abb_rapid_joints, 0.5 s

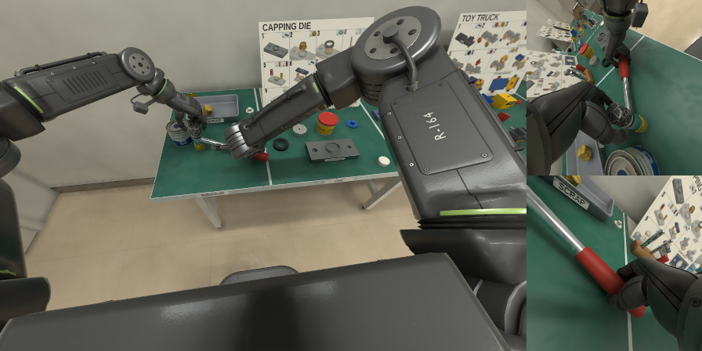R joints 107 8 -128 103 63 -70 126, 514 -20 13, 0 0 -100, 93 -36 0, 0, tips 13 32 103, 20 46 104, 5 44 104, -9 36 46, -18 35 42. L joints 99 38 -105 76 123 -62 -61, 585 153 98, 7 12 -99, -3 99 12, 27, tips 12 -12 104, 12 -67 105, 6 -37 62, -8 -34 56, -18 -33 50. Torso joints 582. Base. Camera 124 -8 489, 54 -7 -84, -13 -99 0
T_ROB_R: MoveAbsJ [107.1,7.7,-128.2,103.1,62.9,-69.5,126.0], vmax, fine, tool0;
T_ROB_R: g_MoveTo 0.0;
T_ROB_R: Set_thumb [12.6,32.5,102.8];
T_ROB_R: Set_index [19.8,45.8,103.6];
T_ROB_R: Set_middle [5.4,44.1,103.9];
T_ROB_R: Set_ring [-8.6,36.2,46.5];
T_ROB_R: Set_little [-18.2,34.9,42.4];
T_ROB_L: MoveAbsJ [98.5,37.6,-105.1,75.6,122.7,-61.7,-60.9], vmax, fine, tool0;
T_ROB_L: g_MoveTo 27.0;
T_ROB_L: Set_thumb [12.4,-12.2,104.0];
T_ROB_L: Set_index [12.1,-66.9,104.9];
T_ROB_L: Set_middle [5.7,-36.6,61.8];
T_ROB_L: Set_ring [-8.4,-33.5,55.6];
T_ROB_L: Set_little [-17.9,-33.1,50.0];
Set_torso [581.5];
Set_base [0.0,0.0,0.0];

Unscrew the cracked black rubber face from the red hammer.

T_ROB_R: MoveAbsJ [107.5,7.9,-128.0,103.4,63.2,-69.6,125.8], vmax, fine, tool0;
T_ROB_R: g_MoveTo 0.6;
T_ROB_R: Set_thumb [13.0,42.7,99.4];
T_ROB_R: Set_index [18.2,38.1,101.2];
T_ROB_R: Set_middle [4.9,41.4,102.3];
T_ROB_R: Set_ring [-8.7,36.2,46.4];
T_ROB_R: Set_little [-17.8,34.8,42.5];
T_ROB_L: MoveAbsJ [96.0,31.4,-101.6,64.0,127.4,-76.4,-81.7], vmax, fine, tool0;
T_ROB_L: g_MoveTo 25.5;
T_ROB_L: Set_thumb [12.4,-14.2,104.0];
T_ROB_L: Set_index [12.1,-65.9,104.9];
T_ROB_L: Set_middle [5.7,-36.6,61.9];
T_ROB_L: Set_ring [-8.5,-33.4,55.1];
T_ROB_L: Set_little [-17.8,-33.2,50.1];
Set_torso [579.8];
Set_base [0.2,0.1,0.0];
